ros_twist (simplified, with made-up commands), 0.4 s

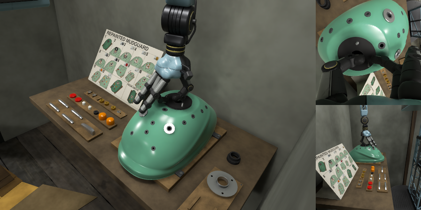R 532 -111 196, -4 -5 -100, -90 44 2, 14, tips 0 -21 157, 30 113 167, 0 16 160, -30 113 167. Base. Camera -1 -490 626, 64 52 -57, 67 -74 7

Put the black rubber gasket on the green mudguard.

twist: {linear: {x: 0.000, y: 0.000, z: 0.000}, angular: {x: 0.00, y: 0.00, z: 0.00}}
gripper: {position: 0.037}
thumb: {thumb_x: 0.000, thumb_y: -0.034, thumb_z: 0.004}
index: {index_x: 0.000, index_y: 0.015, index_z: -0.014}
middle: {middle_x: 0.000, middle_y: 0.043, middle_z: 0.005}
ring: {ring_x: 0.000, ring_y: 0.015, ring_z: -0.014}
cmd_vel: {linear: {x: 0.000, y: 0.000}, angular: {z: 0.000}}
